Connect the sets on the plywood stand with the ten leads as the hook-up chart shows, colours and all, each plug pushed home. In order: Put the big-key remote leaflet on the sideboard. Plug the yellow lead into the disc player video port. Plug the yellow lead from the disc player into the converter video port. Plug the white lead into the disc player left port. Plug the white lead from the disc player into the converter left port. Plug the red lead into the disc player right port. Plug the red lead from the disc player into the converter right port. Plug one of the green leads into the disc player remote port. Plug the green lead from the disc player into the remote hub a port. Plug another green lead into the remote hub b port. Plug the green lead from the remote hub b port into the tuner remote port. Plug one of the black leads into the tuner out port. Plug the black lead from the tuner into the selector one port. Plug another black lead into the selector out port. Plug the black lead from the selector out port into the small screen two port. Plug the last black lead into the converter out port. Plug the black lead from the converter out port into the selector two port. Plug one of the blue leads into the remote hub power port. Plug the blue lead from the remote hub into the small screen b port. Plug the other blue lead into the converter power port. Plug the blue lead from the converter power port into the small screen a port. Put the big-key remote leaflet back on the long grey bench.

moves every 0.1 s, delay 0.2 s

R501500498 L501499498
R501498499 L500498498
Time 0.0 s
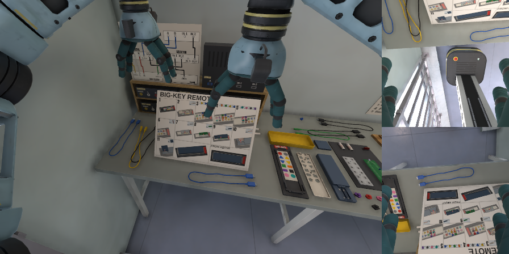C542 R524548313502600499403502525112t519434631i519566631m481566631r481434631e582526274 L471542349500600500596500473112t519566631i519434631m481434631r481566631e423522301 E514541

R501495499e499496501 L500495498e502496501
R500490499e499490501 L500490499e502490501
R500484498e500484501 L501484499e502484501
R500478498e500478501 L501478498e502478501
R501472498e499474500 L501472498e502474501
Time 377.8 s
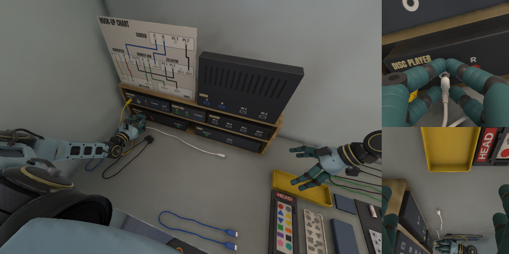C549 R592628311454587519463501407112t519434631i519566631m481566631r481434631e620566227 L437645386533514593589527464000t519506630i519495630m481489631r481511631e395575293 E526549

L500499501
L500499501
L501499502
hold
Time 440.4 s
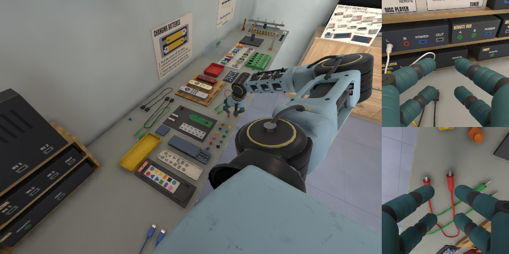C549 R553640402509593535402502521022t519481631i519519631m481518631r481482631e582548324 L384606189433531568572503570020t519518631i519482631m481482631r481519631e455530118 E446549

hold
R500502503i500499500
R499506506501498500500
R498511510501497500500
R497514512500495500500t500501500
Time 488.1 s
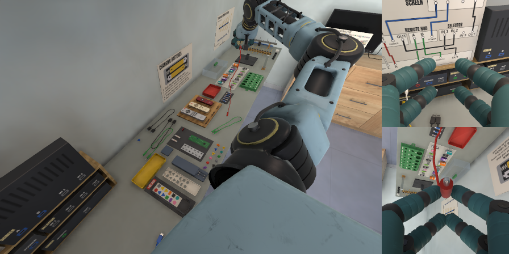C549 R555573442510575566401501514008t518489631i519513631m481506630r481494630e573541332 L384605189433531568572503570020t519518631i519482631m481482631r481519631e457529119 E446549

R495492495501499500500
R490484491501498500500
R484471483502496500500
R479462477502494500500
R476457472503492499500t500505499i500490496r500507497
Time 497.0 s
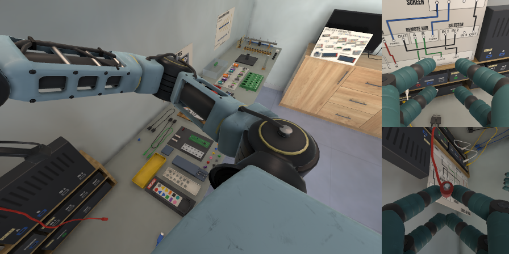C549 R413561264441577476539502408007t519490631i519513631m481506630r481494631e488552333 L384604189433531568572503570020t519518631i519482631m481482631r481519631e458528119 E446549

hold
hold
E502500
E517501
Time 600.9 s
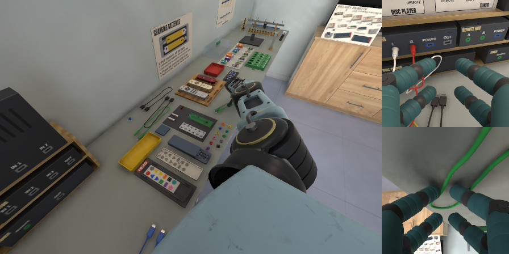C549 R574651440545576547427501568007t518488631i519511631m481510631r481490631e545576342 L376606188433531568572503569020t519518631i519482631m481482631r481519631e454534117 E446549

Rt500506500i500495500m500496500
Rt500503499i500497499m500495498r500505498
Rt500506497i500491496m500489495r500511495
Rt500508496i500489495m500487494r500513494
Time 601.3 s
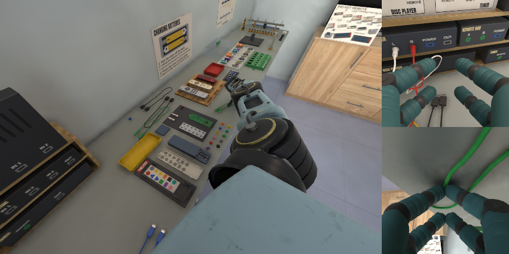C549 R574651440545576547427501568000t518494631i519507631m481506632r481494632e545576342 L376606188433531568572503569020t519518631i519482631m481482631r481519631e454534117 E446549

R501500499
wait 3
R502500499
R504500497
R506500496
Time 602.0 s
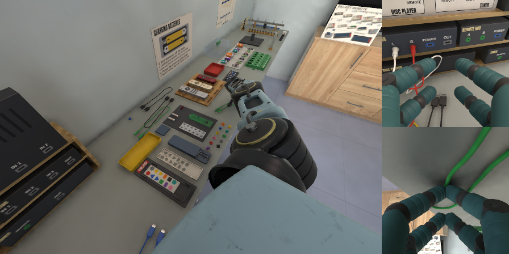C549 R574651440545576547427501568000t518495631i519507631m481506631r481494631e545576342 L376606188433531568572503569020t519518631i519482631m481482631r481519631e454534117 E446549

R508500495
R509499494
R509500494
R509500494
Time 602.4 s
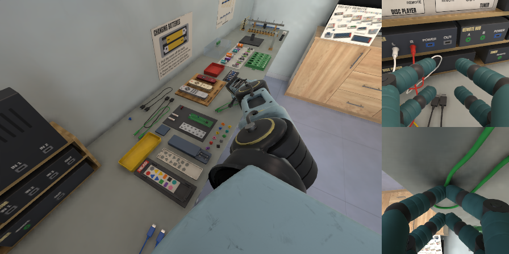C549 R576651439545576547427501568000t518495631i519507631m481506631r481494631e549574342 L376606188433531568572503569020t519518631i519482631m481482631r481519631e454534117 E446549

R508500494
R508500494
R509499494
R509500494
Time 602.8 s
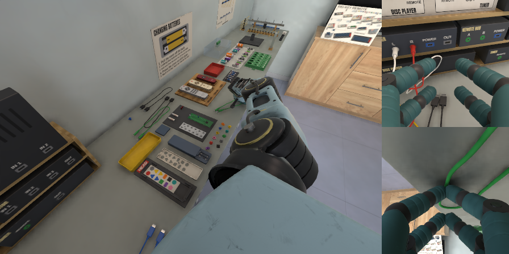C549 R578651437545576548427501568000t518495631i519507631m481506631r481494631e553572341 L376606188433531568572503569020t519518631i519482631m481482631r481519631e454534117 E446549

R509500495
R509500494
R508499494
R508500494
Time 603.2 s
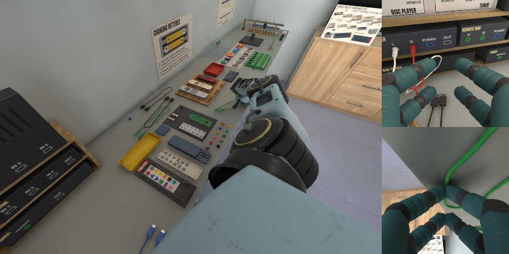C549 R581651435545576547427501568000t518495631i519507631m481506631r481494631e556570341 L376606188433531568572503569020t519518631i519482631m481482631r481519631e454534117 E446549

R509500495
R508500495
hold
hold
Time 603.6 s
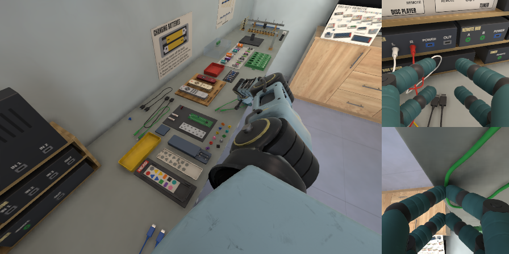C549 R583651434545576548427501568000t518495631i519507631m481506631r481494631e557569340 L376606188433531568572503569020t519518631i519482631m481482631r481519631e454534117 E446549

hold
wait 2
R502500499500499500500
R503500498
R504500497
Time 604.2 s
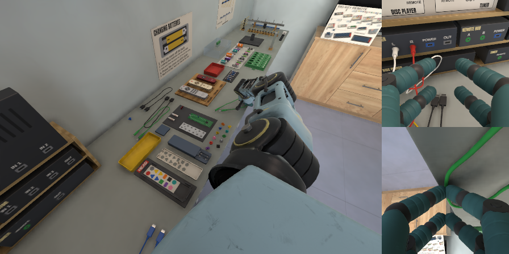C549 R584651433545576547427501568000t518495631i519507631m481506631r481494631e558568340 L376606188433531568572503569020t519518631i519482631m481482631r481519631e454534117 E446549

R505501496
R506501495500499500500
R507501495
R507501495499499500500
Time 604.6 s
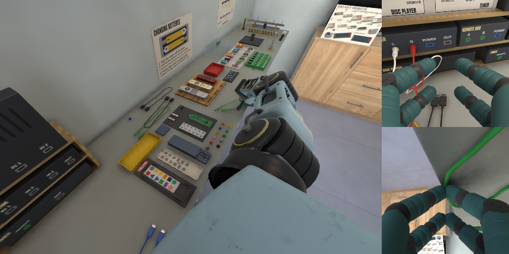C549 R585651433544576548426501567000t518495631i519507631m481506631r481494631e560567340 L376606188433531568572503569020t519518631i519482631m481482631r481519631e454534117 E446549

R507501495499498500500
R508502495500497500500
R508502494500496500500
R508502494500496500500
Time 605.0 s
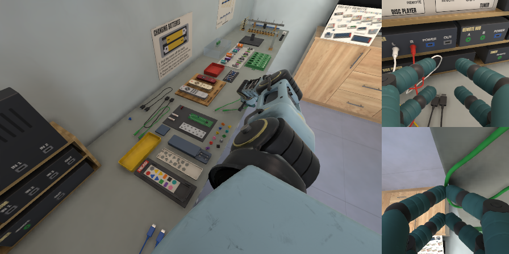C549 R587651432544576548425501566000t518495631i519507631m481506631r481494631e562565339 L376606188433531568572503569020t519518631i519482631m481482631r481519631e454534117 E446549

R507501495500496500500
R507500495500496500500
R506500494500496500500
R506500494501496499500
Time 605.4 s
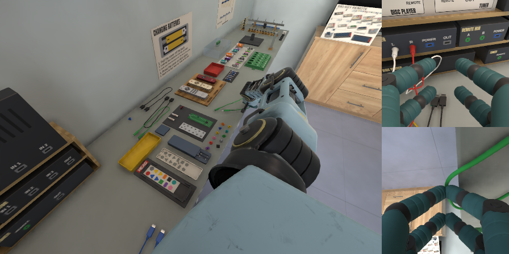C549 R589652430541576550422501563000t518495631i519507631m481506631r481494631e563564338 L376606188433531568572503569020t519518631i519482631m481482631r481519631e454533117 E446549

R506500494501496499500
R506500494501496499500
R505501494
R504500495500497500500
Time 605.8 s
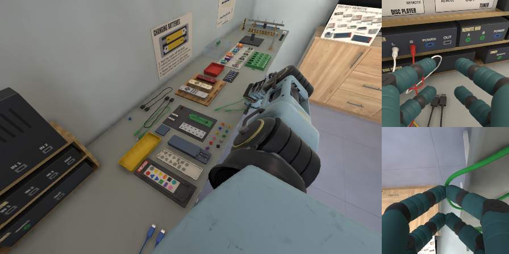C549 R591652429540575552420501560000t518495631i519507631m481506631r481494631e565562338 L376606188433531568572503569020t519518631i519482631m481482631r481519631e454534117 E446549

hold
hold
hold
hold
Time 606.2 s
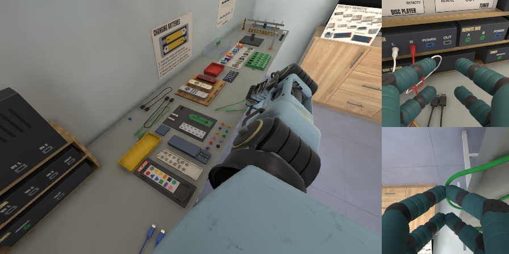C549 R592653427538575554418501557000t518495631i519507631m481506631r481494631e566561337 L376606188433531568572503569020t519518631i519482631m481482631r481519631e454534117 E446549

Rt500506497m500489495
Rt500501499i500496498m500495497r500505497
Rt500493500i500504500m500505499r500495499
Rt500490500i500509500m500510499r500490499
Rt500491500i500509500m500509500r500491500
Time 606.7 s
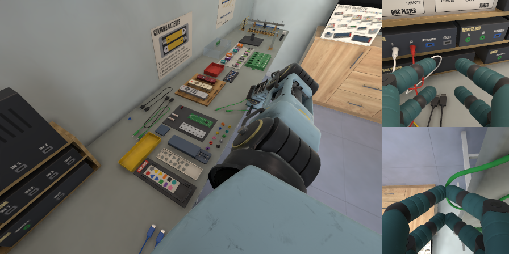C549 R592653427538575554418501557000t518495631i519507631m481506631r481494631e566561337 L376606188433531568572503569020t519518631i519482631m481482631r481519631e454534117 E446549

hold
hold
hold
Rm500501500
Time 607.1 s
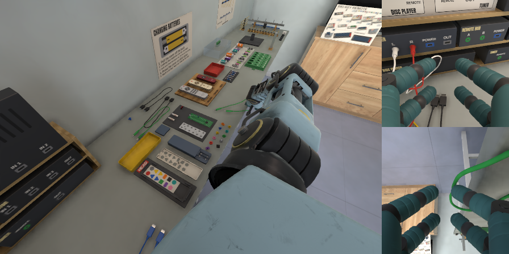C549 R592653427538575554418501557015t518484631i519515631m481515631r481485631e566561337 L376606188433531568572503569020t519518631i519482631m481482631r481519631e454534117 E446549

hold
hold
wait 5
Re501501499
hold
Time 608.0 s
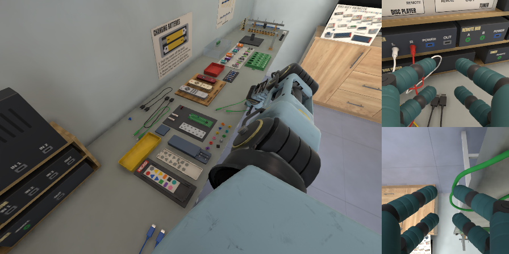C549 R592653427538575554418501557016t518484631i519516631m481516631r481484631e566561337 L376606188433531568572503569020t519518631i519482631m481482631r481519631e454534117 E446549

Re501501499
Re500501500
Re501502498
Re507506494
